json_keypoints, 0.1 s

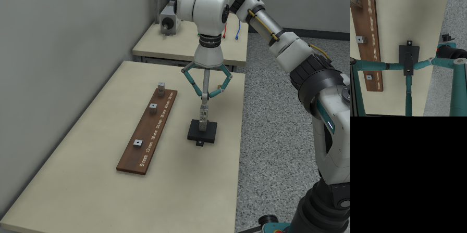R 427 -154 123, 0 0 -100, -79 61 0, 25, tips 0 -19 166, 17 10 167, -15 9 166. Base. Camera 508 615 667, 1 -79 -61, -100 -2 0
{"arm": {"points": [426.1, -154.6, 242.7, 444.3, -168.0, 122.7, 409.0, -140.6, 122.6], "thumb": [0.0, -19.1, 166.4], "index": [16.6, 9.6, 166.8], "middle": [-15.4, 9.4, 166.3]}, "base": [0.0, 0.0, 0.000]}

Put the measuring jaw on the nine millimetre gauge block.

{"arm": {"points": [425.1, -157.3, 236.7, 436.7, -167.0, 116.7, 413.1, -148.2, 116.7], "thumb": [0.0, -16.1, 165.2], "index": [12.6, 5.8, 163.9], "middle": [-12.6, 7.4, 165.3]}, "base": [0.0, 0.2, 0.000]}
